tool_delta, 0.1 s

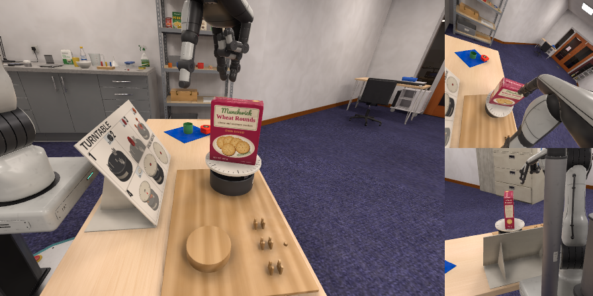R -25 59 480, 0 100 0, 54 0 84, 136, tips 21 -16 175, 34 145 178, 9 149 178, -14 57 94, -30 55 84. Base. Camera 1208, 2 45 89, 100 -5 0

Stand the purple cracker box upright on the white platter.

done
